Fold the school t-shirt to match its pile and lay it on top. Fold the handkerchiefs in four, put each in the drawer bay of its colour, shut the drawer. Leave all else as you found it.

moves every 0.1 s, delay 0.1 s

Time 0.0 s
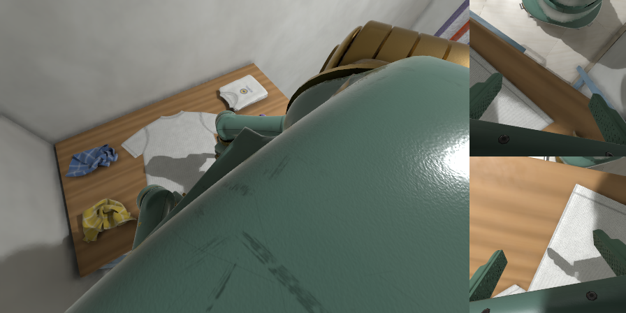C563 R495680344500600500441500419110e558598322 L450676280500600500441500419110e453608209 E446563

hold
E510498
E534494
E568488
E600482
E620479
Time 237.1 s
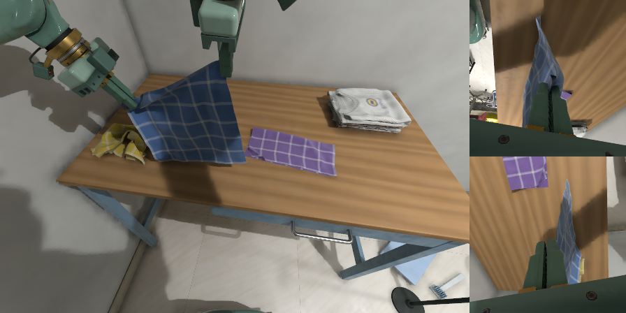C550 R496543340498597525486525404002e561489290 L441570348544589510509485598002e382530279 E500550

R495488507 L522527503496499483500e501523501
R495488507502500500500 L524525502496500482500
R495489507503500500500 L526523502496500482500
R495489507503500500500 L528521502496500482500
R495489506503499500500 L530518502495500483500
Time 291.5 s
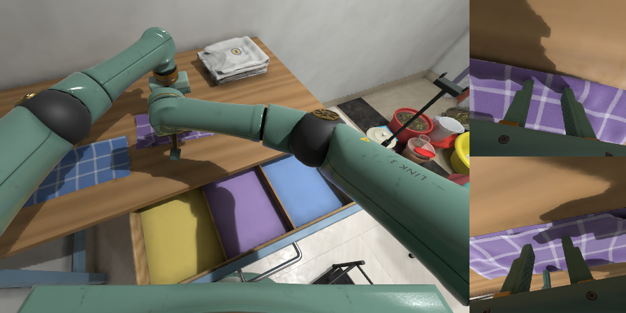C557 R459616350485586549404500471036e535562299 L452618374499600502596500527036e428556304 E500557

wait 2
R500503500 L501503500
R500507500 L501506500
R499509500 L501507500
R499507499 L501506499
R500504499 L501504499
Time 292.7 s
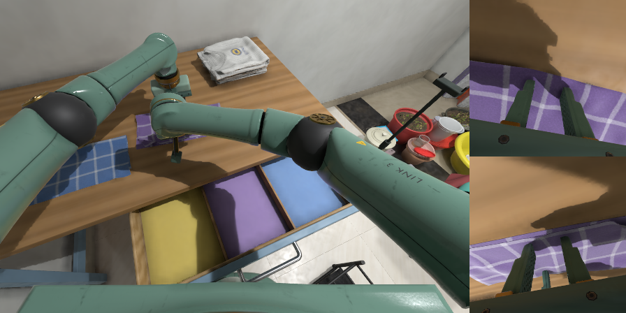C557 R459619350485586549404500471033e534563299 L452621374499600502596500527033e430557304 E500557

hold
R501502500500500500497 L500502500500500500497
L500502500
R500502500499500500497 L500502500500500500497
hold
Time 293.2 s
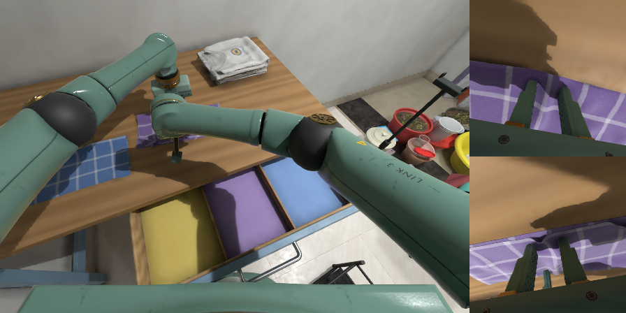C557 R459619350485586549404500471026e534563299 L452621374499600503596500527026e430557304 E500557

R500502500500500499497 L499502499500500500497
hold
R501502500500501500497 L499502500499500500497
R501502500
R501502500499500500497 L500502500500500500497
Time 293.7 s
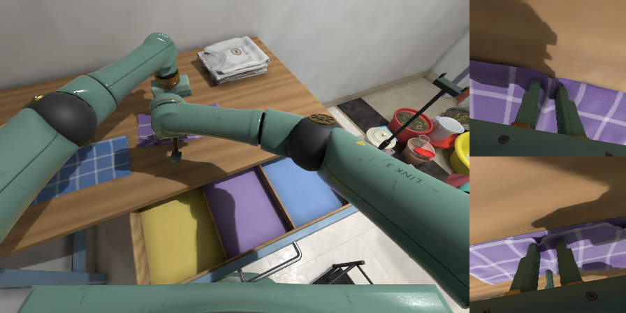C557 R459619350485586550404500472021e534563299 L452621374499600502596500527021e430557305 E500557

hold
R501502500500500499497 L499502499500500500497
hold
R500502500500500500497 L500502500500500500497
hold
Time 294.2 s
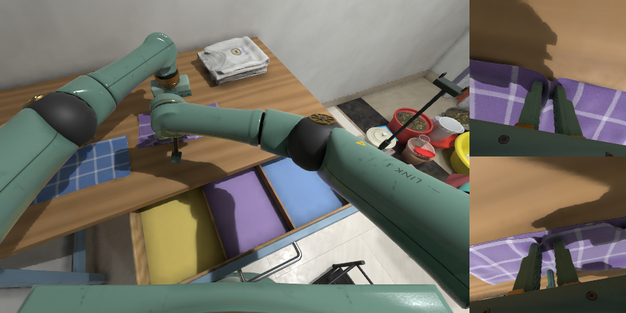C557 R459619350485586549404500471015e534563298 L452621374499600502596500527013e430557304 E500557

R501502500499500500497 L500502500500500500497
hold
R501502500499500500497 L499502499500500500497
hold
L500502500500500500497
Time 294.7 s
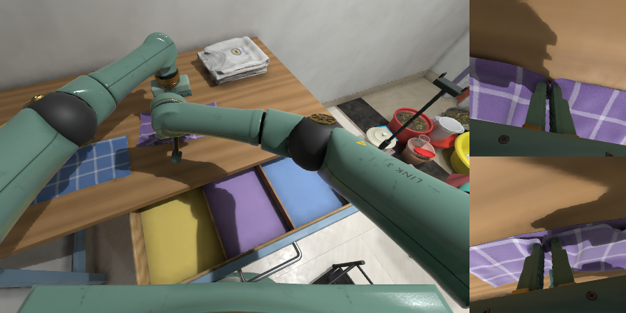C557 R459619350485586549404500471011e534563299 L452621374499600502596500527006e430557304 E500557

L500502500
hold
R500502500
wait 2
R500498500500500500525
R501494500
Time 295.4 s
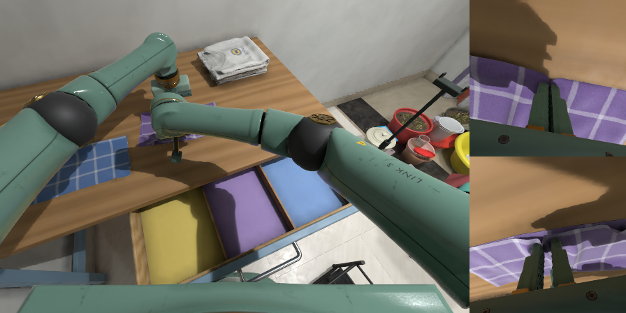C557 R459619350485586549404500471013e534563299 L452621374499600502596500527002e430557304 E500557

R501494499499502499500
R501496498499503499500
R501497494499503500500
R503498492498504500500
R503499491
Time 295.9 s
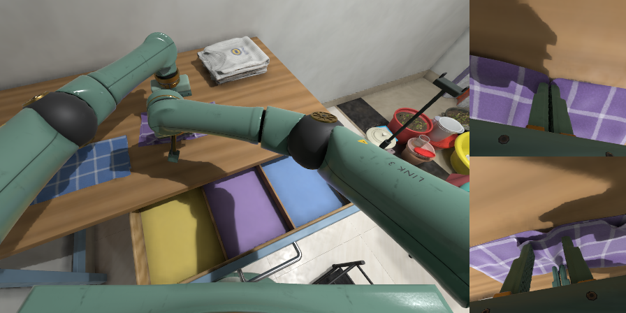C557 R460617348487587548403500475036e534563299 L452621374499600502596500527002e430557304 E500557

R502500491499503499500
hold
R500500498
hold
hold
R500502501
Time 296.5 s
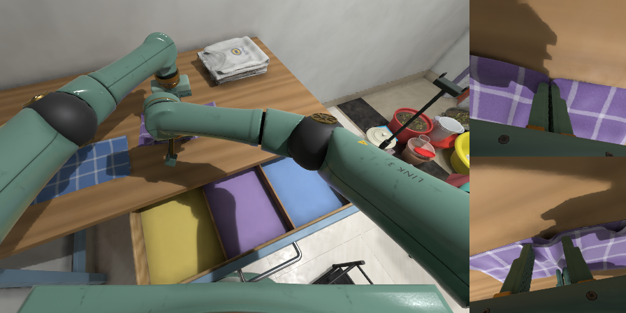C557 R460617345490588547402500478036e535563299 L452621374499600502596500527002e430557304 E500557

R500505501
R499507501
R499507500e499499500
Re500498501
hold
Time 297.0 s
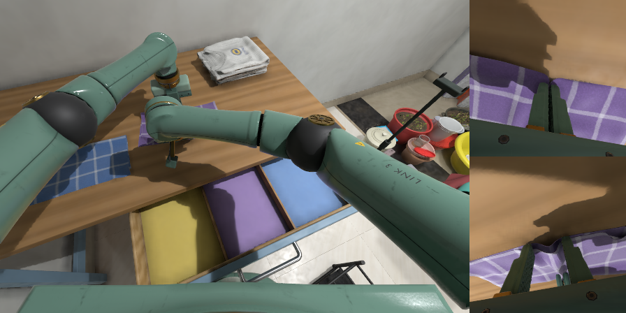C557 R460619346490587547402500478036e534564298 L452621374499600502596500527002e430557304 E500557

R501501500499500500500
hold
hold
R500499501
R500497502
R499498503
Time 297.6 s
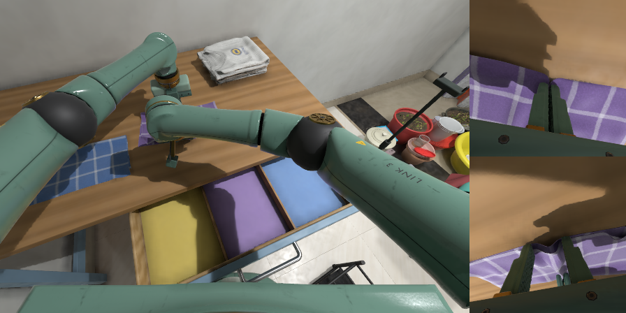C557 R460619346490588547402500478036e534563299 L452621374499600502596500527002e430557304 E500557

R500500503
R500502501
R500502500
hold
R500502500
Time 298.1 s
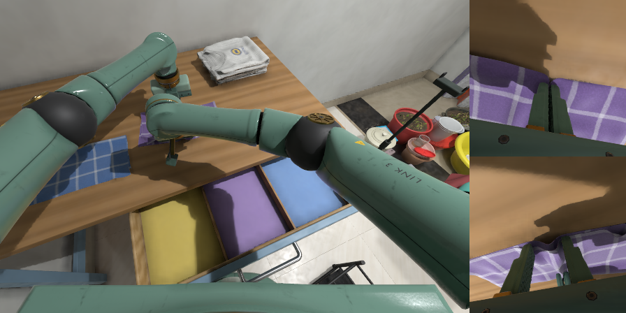C557 R460619347490588547402500478036e533563298 L452621374499600502596500527002e430557304 E500557

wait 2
R500502500500500500497
hold
R500502500500500500497
hold
R500502500500500500497
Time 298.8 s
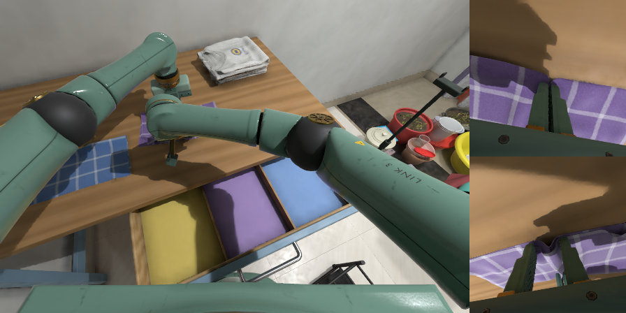C557 R460619347489588547402500478030e533563298 L452621374499600502596500527002e430557304 E500557

hold
R501502500499500500497
hold
R500502500500500499497
hold
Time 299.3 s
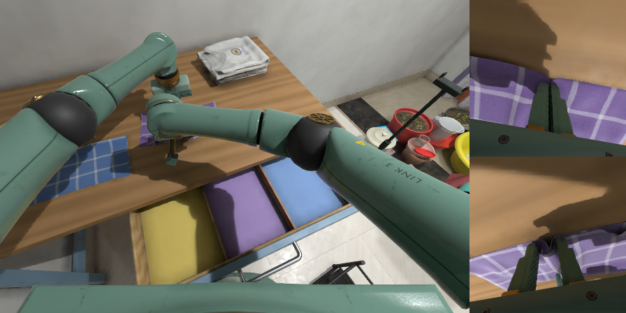C557 R460619347489588547402500478022e534563298 L452621374499600502596500527002e430557304 E500557

R500502500500500500497
hold
R501502500500500500497
hold
R501502500499500500497
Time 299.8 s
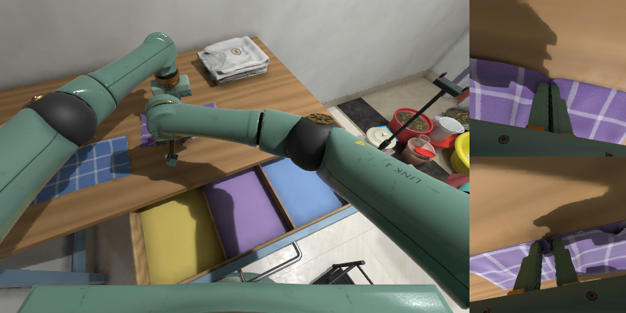C557 R460619347489587547402500478016e533563298 L452621374499600502596500527002e430557304 E500557

hold
R500502500500500500497
hold
R500502500500500499497
hold
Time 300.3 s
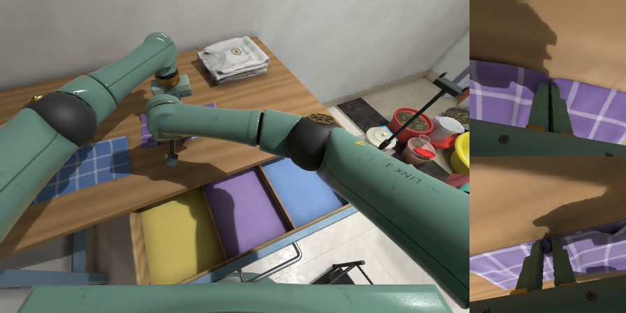C557 R460619347489587547402500478012e534563298 L452621374499600502596500527002e430557304 E500557

hold
hold
R501502500499500500494
R501502500499500500494
R501502500500500500495
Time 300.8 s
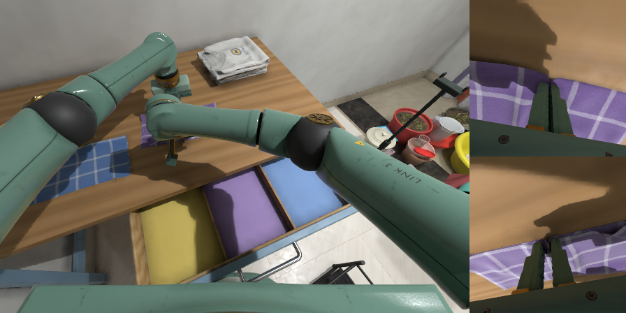C557 R460619347489588547402500478011e533563298 L452621374499600502596500527002e430557304 E500557

R501502500500500500495
R500502500500500500495
hold
R501500500 L500501500
R501494501 L499495499
R501487501 L500488499
